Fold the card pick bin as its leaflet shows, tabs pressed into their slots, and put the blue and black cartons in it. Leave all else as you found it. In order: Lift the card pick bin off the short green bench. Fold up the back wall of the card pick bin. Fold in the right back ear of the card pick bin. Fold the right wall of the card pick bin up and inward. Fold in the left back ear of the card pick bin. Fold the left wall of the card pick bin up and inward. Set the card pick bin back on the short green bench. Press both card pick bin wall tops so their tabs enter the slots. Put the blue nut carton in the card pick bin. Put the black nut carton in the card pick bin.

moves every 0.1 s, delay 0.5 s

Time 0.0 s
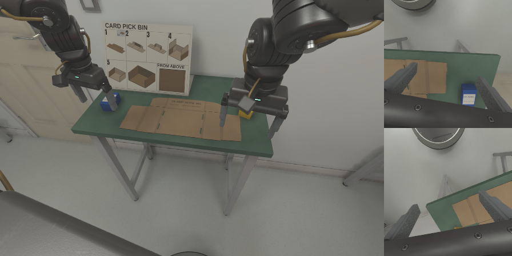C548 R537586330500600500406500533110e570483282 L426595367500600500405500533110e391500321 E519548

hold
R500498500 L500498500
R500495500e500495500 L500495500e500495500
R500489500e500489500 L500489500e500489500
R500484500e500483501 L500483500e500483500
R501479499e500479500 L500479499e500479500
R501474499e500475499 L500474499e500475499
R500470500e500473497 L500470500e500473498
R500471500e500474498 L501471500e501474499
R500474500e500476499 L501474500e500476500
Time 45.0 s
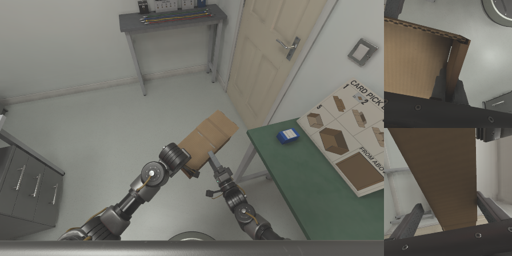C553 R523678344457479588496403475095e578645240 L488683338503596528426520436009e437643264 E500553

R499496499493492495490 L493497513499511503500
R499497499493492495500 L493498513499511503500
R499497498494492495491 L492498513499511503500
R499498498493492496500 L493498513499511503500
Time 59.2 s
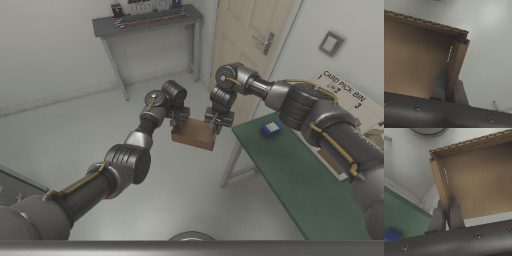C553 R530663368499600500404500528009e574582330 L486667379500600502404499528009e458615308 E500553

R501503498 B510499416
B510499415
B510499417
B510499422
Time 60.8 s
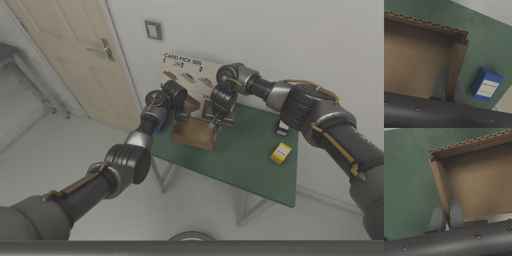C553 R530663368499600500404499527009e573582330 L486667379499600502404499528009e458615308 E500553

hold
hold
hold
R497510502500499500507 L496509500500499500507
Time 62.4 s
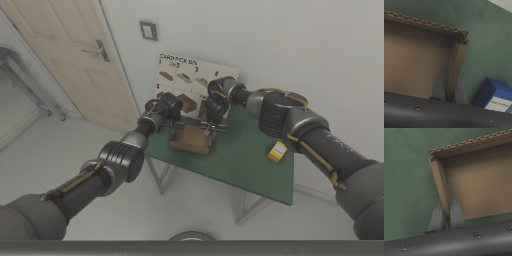C553 R525681373499600500402499521009e557587328 L481685380499600502402499521010e453614311 E500553

hold
hold
R501503500500500501512 L499504500500500500513
hold
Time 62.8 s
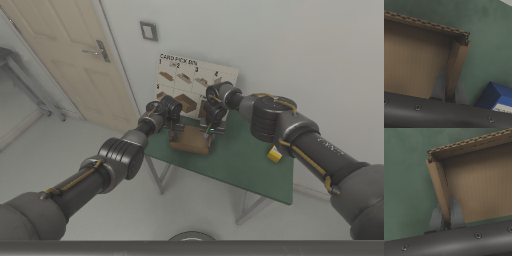C553 R525685374500600501402500521009e554589328 L481687381500600502402499521010e453613312 E500553

hold
hold
hold
R499499500
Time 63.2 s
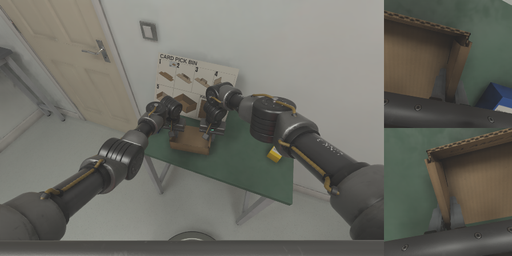C553 R525685373500600501402500521010e554589327 L481688381500600502402500521010e453613312 E500553

R500498500 L500496499
R500484500 L501482501499500501500
R500467500 L501466502
R500453500 L502453503499499501500
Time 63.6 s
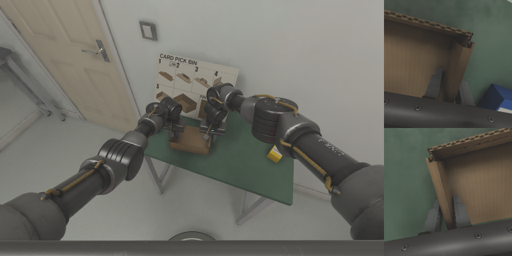C553 R525686373499600500402499521021e555589326 L481689380500600502402500521023e453613311 E500553

R501451499 L502451502
R501465499 L501463501
R500483500 L500480501
L499495500
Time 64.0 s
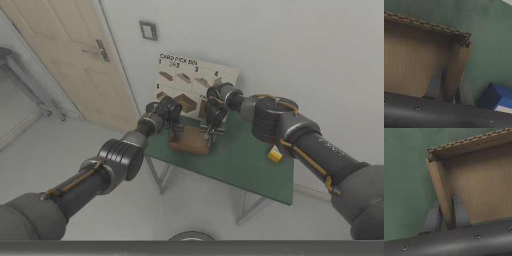C553 R526682373499600501402499521021e559587328 L481685381499600501402499521023e453614311 E500553

hold
hold
R500500499499500500479 L501500499500500501478
hold
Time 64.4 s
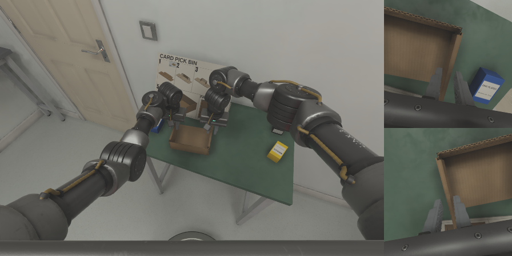C553 R526667373499600501402499521021e565581331 L481669382499600501402499520023e455614310 E500553

hold
hold
hold
hold
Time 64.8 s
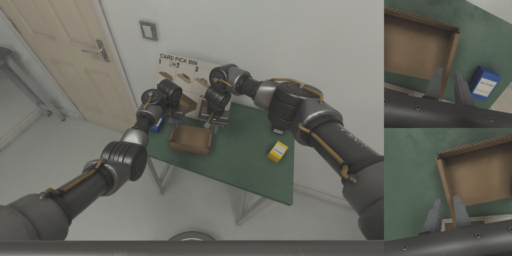C553 R526667373499600500402499521021e565581331 L481669381499600501402499520023e456614310 E500553

R500501500 L500500500
R499508500 L501507500
R498515500 L502515500
R498518500 L501518499
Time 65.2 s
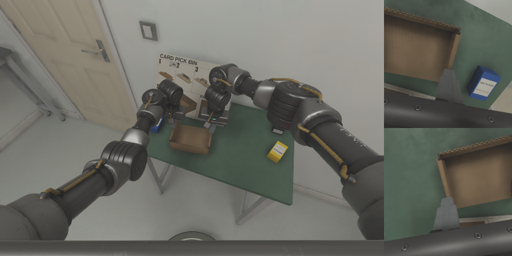C553 R525667373499600500402499521000e565581331 L482669381498600501402498520000e456614310 E500553

R498514501 L500515500
R499513501 L499518499
R500516500 L499522499
R500517500 L499522500
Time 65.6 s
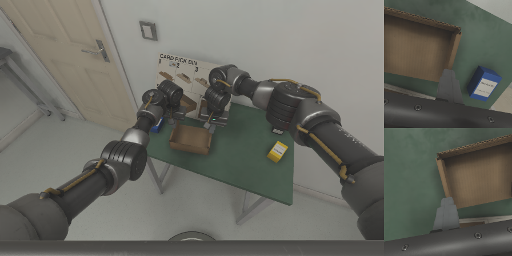C553 R525670373499600500402499521000e563582331 L482671382498600501402498520000e455613311 E500553

hold
hold
hold
hold
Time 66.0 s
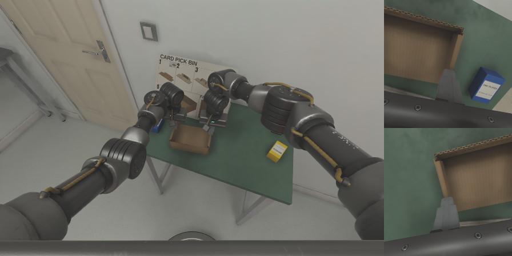C553 R525672375499600501402499521000e560583332 L482672384498600502402497520000e455612314 E500553

hold
hold
hold
hold
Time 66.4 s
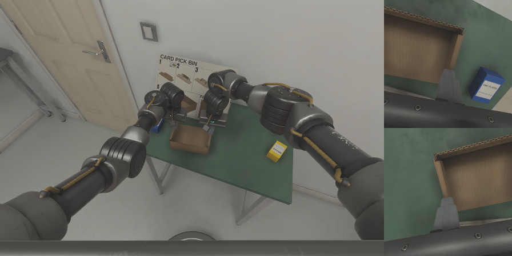C553 R525672376499600501402499521000e560583332 L482672384498600502402497520000e455612315 E500553

hold
hold
R501500501 L499512499
R503486502499500499512 L499502499498500499510
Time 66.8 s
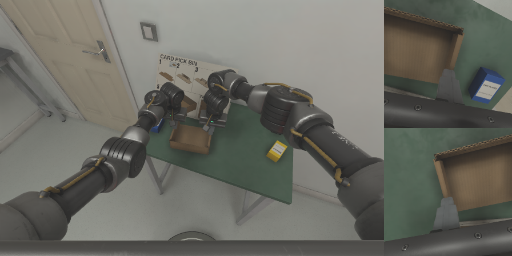C553 R525672376499600501402499521000e560583332 L482672384498600502402497520000e455612315 E500553

R513476510501501499500 L498491500499500499507
R526472517504502499529 L496481500502501499517
R539481523506503498500e527483505 L493478500504501499500
R545491525507503498522 L490483500505501499521
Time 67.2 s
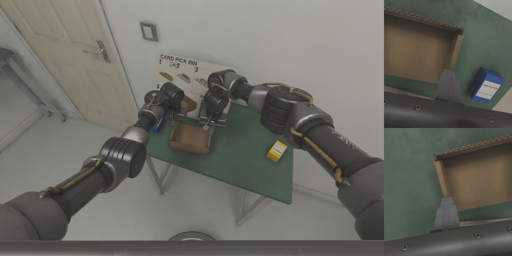C553 R525672375499600501402499521000e561583332 L482672384498600502402497520000e455612314 E500553

R550499529507504498500 L488492503505501499500
R552501531507505498517 L486498505505502498518
R554502530508505497500 L486501505506502498500
R556501524508504497511 L485500503506502499513
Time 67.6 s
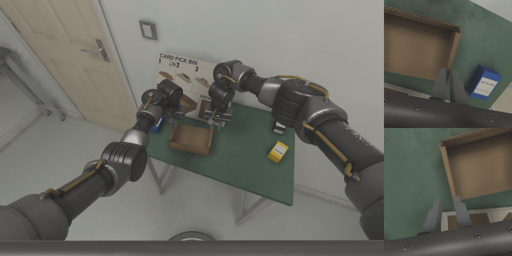C553 R535663380501600506403500523036e570578332 L480665382499600504402498521018e455615309 E500553

R559500516509504497500 L485499502507501499500
R561499510509505497504 L484498503507502498512
R562500504509505497500e551500485 L481500504508502498500
R561501498509505497500e554498481 L479500506509503498507
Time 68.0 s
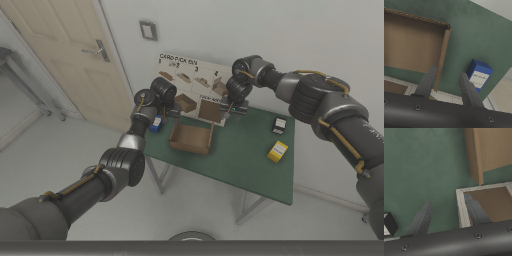C553 R555663390505599515404501529067e580576331 L475664383502599511403499523050e453618306 E500553

R557502492508504497500 L476501506510503497500
R556501488508504497500 L474500506511503497500
R553500486507504498500 L474500505511503497500
R551499486507504498500 L476499506511503497500
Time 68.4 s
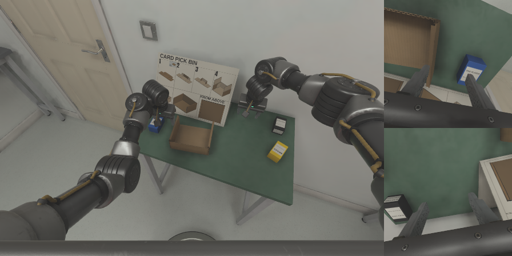C553 R578663394510596525406501535074e596576327 L469664385504598521403499526074e448622303 E500553

R547501486506503498500 L478500506510503497500
R541501488506503498500 L480500505508502498500
R527501492 L486500503505501499500e488504495
Le493501499
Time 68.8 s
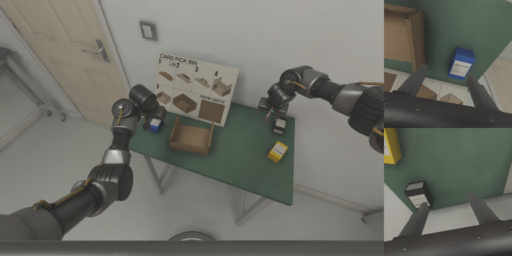C553 R597663391515593533408500539074e616576318 L461664387508594532404499529075e443627298 E500553

hold
hold
hold
hold
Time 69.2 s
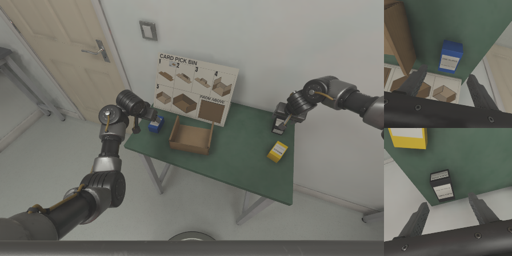C553 R612663386518590539410500543074e628577309 L453663389512590542405498532075e438630295 E500553

L504512506500500499500
L507525512
L507536516500500499500
L506536517500499499500
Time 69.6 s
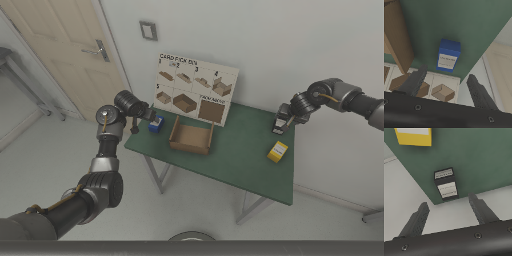C553 R613663386518590539410499543074e628576308 L453663389512590542405498532075e437630294 E500553

L506534516
L506530515
L505528513
L503525511
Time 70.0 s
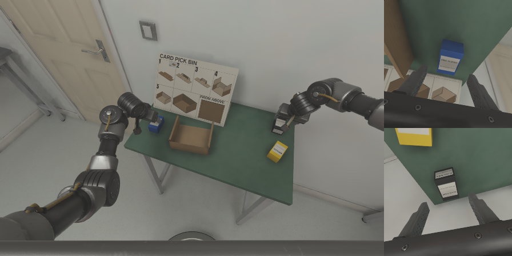C553 R612663386518590539410499543074e628576308 L455673394513590542405499531075e433628297 E500553

L502517507
hold
hold
L500499500500500500460
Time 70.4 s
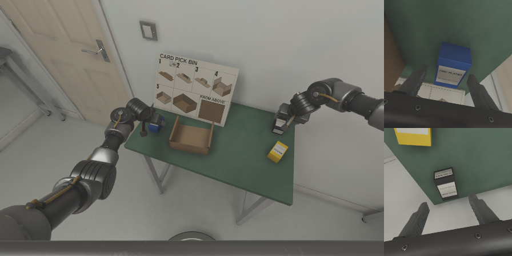C553 R612663386518590539410499543074e628576309 L457684399513590542405500531075e432624302 E500553

L500500500500500500460
L500500500500500500460
L500500500
L500500500500500500460
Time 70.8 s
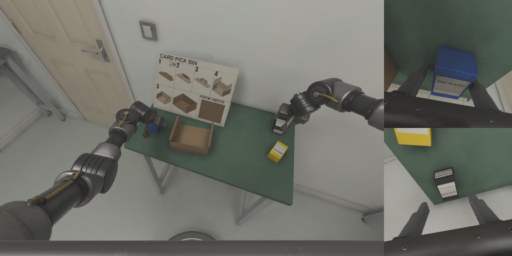C553 R612663386518590539410499543074e628576308 L458687400513590542405500531075e433622304 E500553

L500500500500500500490
L500500500500500500490
L500500500500500500490
hold
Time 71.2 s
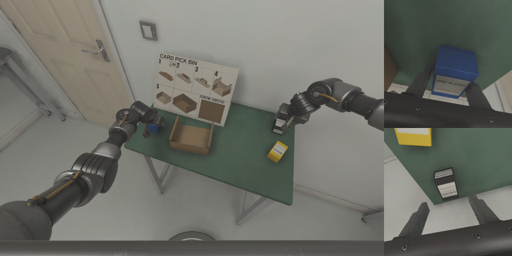C553 R612663386518590539410499543074e628576308 L458687400513590542405500531052e433622304 E500553

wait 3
L500491500
L500481500
L500464500
L500453499
L500447499
L500451500
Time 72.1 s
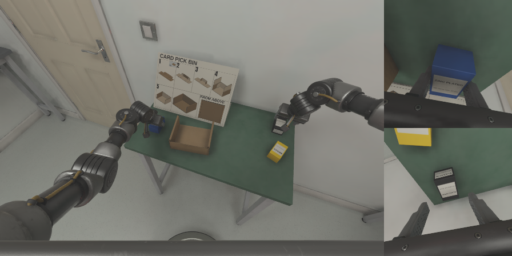C553 R612663386518590539410499543074e628577308 L458687400513590542405500531052e433622304 E500553

L500468500
hold
hold
hold
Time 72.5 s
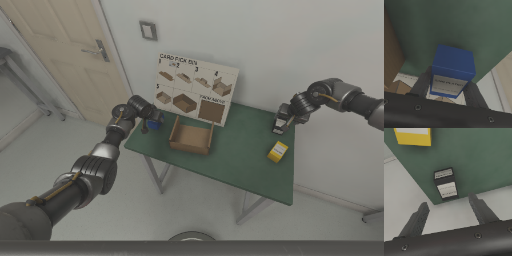C553 R613663386518590539410499543074e628576308 L458671400513590542405500531052e433623303 E500553

hold
L512498492501499499500
L526497486501498499500
L538498479500498500500
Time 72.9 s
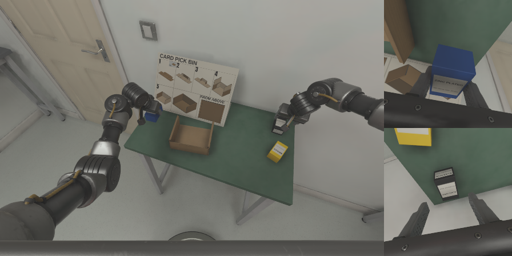C553 R612663386518590539410499543074e628576308 L458664400513590542405500531052e435622304 E500553

L541497479500497501500
L544499476500497500500
L545499476500497500500
L546499475500497499500
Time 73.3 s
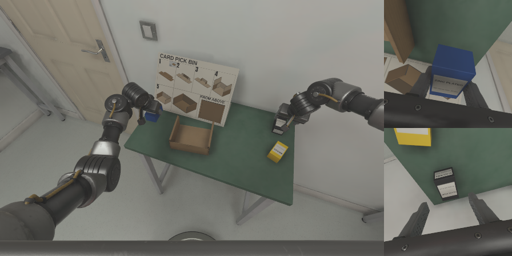C553 R613663386518590539410500543074e629576308 L462664398514590542404501530052e438624302 E500553

L546500476500496500500
L541509478
L535519481500498500500
L521531488
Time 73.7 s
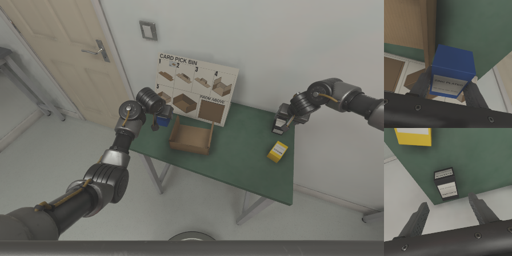C553 R612663386518590539410499543074e628576308 L475663391511590543403500526052e443628297 E500553

L508537495500499499500
L500539499
L498536500
L499528500
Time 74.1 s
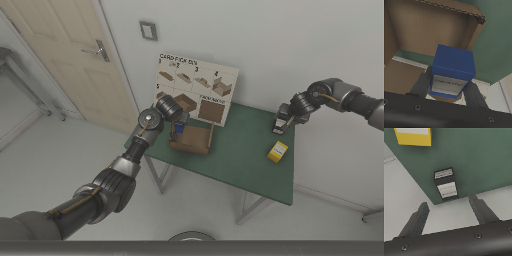C553 R612663386518590539410499543074e628576308 L492665382509590543402499522052e446629294 E500553

L499521500
L500511500
L500504500500500500510
hold
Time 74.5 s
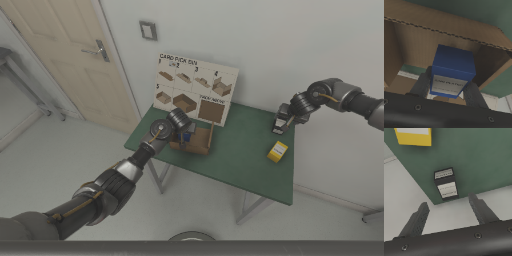C553 R613663386518590539410500543074e628576308 L496681380509590543402500521052e445630294 E500553

hold
hold
hold
hold
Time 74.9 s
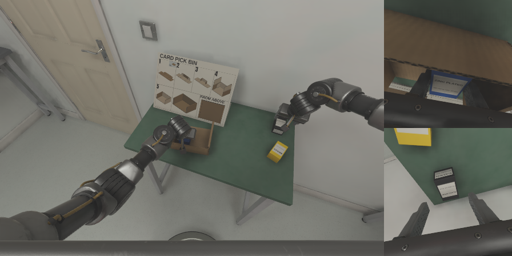C553 R612663386518590539410499543074e628576309 L496687380509590543402500521052e445629294 E500553

L499484499
L499468499
L499453500
L498452500
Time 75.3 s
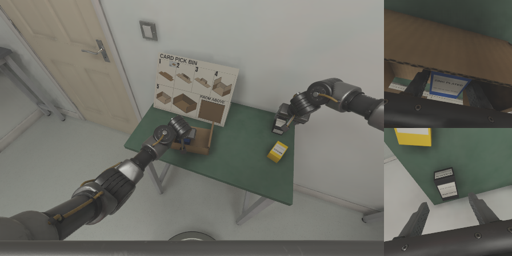C553 R612663386518590539410499543074e628576308 L496687380509590543402500521062e445629294 E500553

L486456501503501500500
L470466502506501500500
L453480502510502500500
L444490502512503500500e457512480
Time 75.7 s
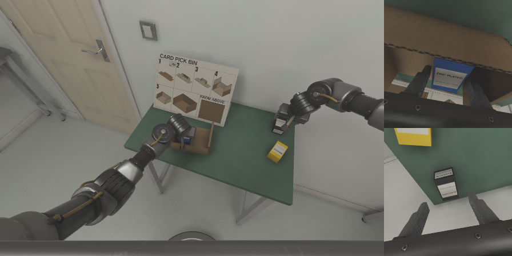C553 R612663386518590539410499543074e628577308 L496679380510590543402500521062e445630293 E500553

L440498502512503500500e452511477
L440499503512503499500e451508476
L442500503512503499500e453506475
R501500500 L443501502513503499500
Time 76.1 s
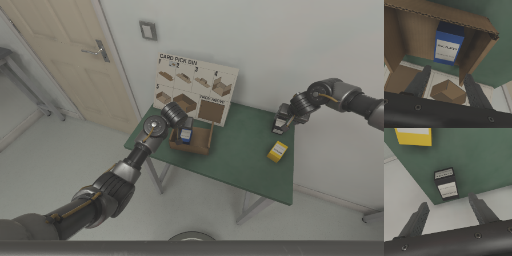C553 R612663386518590539410499543074e628576308 L489664380510587548402499522062e440632290 E500553

L446501502512503500500
L447501501511502499500
L452500502511502499500
L458501501509502499500
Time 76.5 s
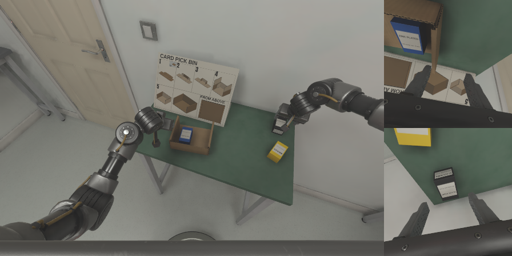C553 R613663386518590539410499543074e628577308 L467663381513579560403497525062e423636281 E500553

L473501501506502500500
L488500500
L499500500501500500500
hold
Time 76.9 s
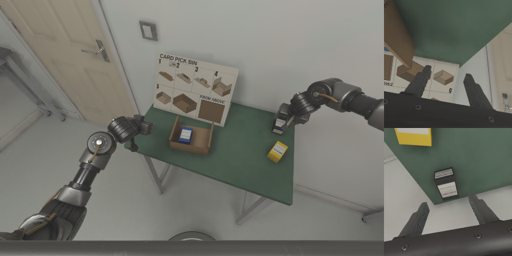C553 R613663386518590539410499543074e628576309 L447663382516569571404493528062e407636272 E500553

hold
hold
B504500500
B517500500
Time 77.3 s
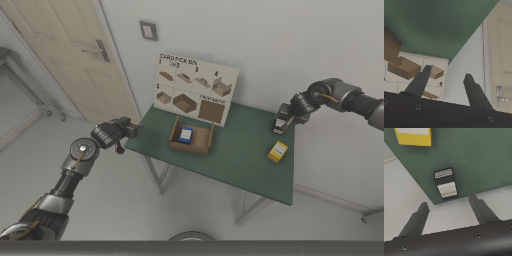C553 R613663386518590539410499543074e628576308 L437663383518563575405492529062e402635269 E500553

B533500500
B545500500
B547500500
B539500500
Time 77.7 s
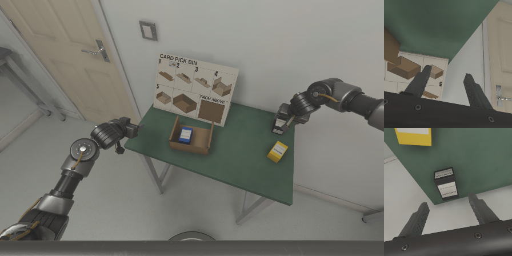C553 R613663386518590539410499543074e628577309 L437663383518563576405492529062e402635270 E500553

B523500500
hold
hold
hold
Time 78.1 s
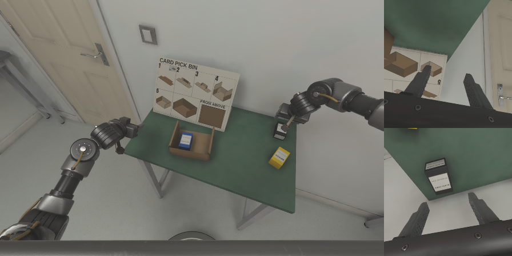C553 R613663385518590539410499543074e628576308 L437664382518563575405492529062e402635268 E500553

hold
hold
hold
hold
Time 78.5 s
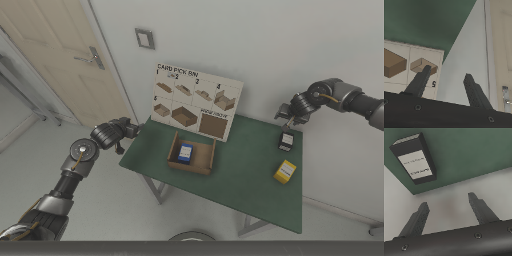C554 R612664383518590539410500543074e629576303 L437664379518564575405492529062e402635264 E500553

hold
hold
hold
R500500498500499500505
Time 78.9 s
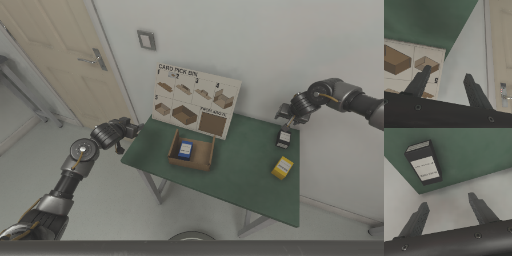C553 R613663386518590539410499543074e628576308 L437663382518563576405492529062e402635269 E500553

R501502489499495500500
R502502474498490499510
R503500460498486499500
R503499453498484499516
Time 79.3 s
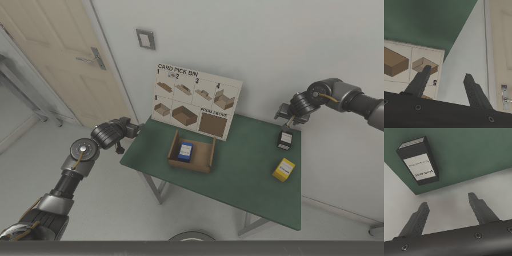C553 R613663386518590540410499543074e628577309 L437663383518563576405492529062e402635270 E500553

R504499451497483499500
R504501451497482499521e529489465
R503502452497481500500
R503502451497480500505
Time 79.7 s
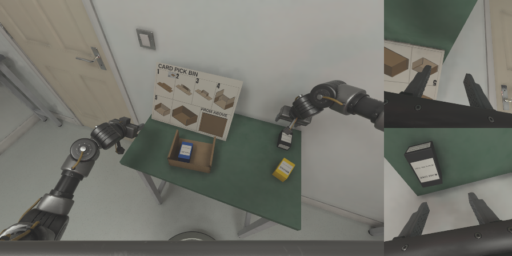C553 R613663377515591540406501533074e635576301 L437664382518563575405492529062e402635268 E500553

R504500453497480499500
R504500456497480499504
R504500465497480499500
R503501475496480499503
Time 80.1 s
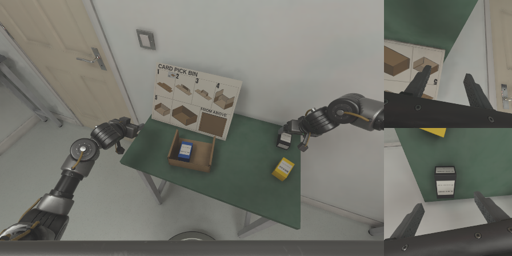C553 R614663359507592539401503510095e646572288 L437663382518563576405492529062e402635269 E500553

R504500485496480499500
R504500492497480499500
R505500498497480499500
R504500504497480499503
